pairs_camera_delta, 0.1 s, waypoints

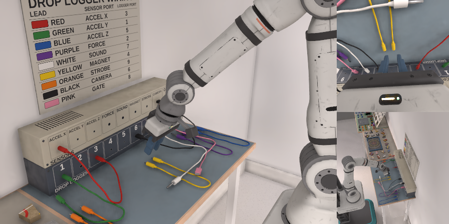R -47 104 929, -34 73 59, -59 32 -74, 23. Camera 1340, 0 -92 -39

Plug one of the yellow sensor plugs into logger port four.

position x=-1 y=+6 z=+1 rotation rx=-0.1 ry=-0.1 rz=+0.1
